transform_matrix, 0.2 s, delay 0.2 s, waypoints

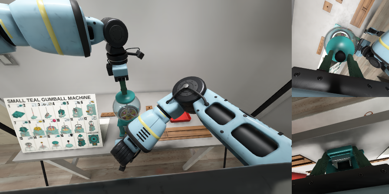R 370 63 19, 57 0 -82, 1 100 0, 64. L 463 62 317, 0 0 -100, -98 -18 0, 38. Base. Camera 114 -7 576, 74 -6 -67, -8 -100 0
right matrix: -0.819 0.007 0.574 0.370 0.006 1.000 -0.003 0.063 -0.574 0.001 -0.819 0.019; gripper: 0.064
left matrix: 0.179 -0.984 0.003 0.463 -0.984 -0.179 0.003 0.062 -0.002 -0.003 -1.000 0.317; gripper: 0.038
base: 0.000 0.000 0.000

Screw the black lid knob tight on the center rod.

right matrix: -0.821 0.006 0.571 0.369 0.006 1.000 -0.002 0.064 -0.571 0.002 -0.821 0.018; gripper: 0.052
left matrix: 0.175 -0.984 0.003 0.463 -0.984 -0.175 0.002 0.063 -0.001 -0.003 -1.000 0.316; gripper: 0.017
